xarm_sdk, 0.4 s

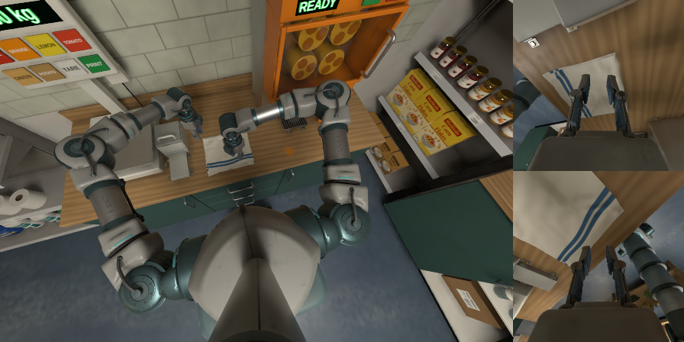R 406 -23 115, 0 0 -100, -75 -66 0, 26. L 562 127 113, -1 0 -100, 93 -36 -1, 29. Base. Head -16 69. Camera 52 -14 809, 34 -10 -93, -27 -96 0
right.set_servo_cartesian([406.1, -22.9, 115.4, -179.9, -0.1, -48.8])
right.set_gripper_position(230)
left.set_servo_cartesian([562.0, 126.6, 113.2, -179.4, 0.3, 68.7])
left.set_gripper_position(254)
base.move(0.0, 0.0, 0.0)
head.move(-15.7, 68.8)

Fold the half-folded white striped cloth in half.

right.set_servo_cartesian([400.9, 0.0, 115.5, -179.7, 0.1, -62.6])
left.set_servo_cartesian([594.1, 127.6, 112.7, -179.9, 0.1, 85.2])
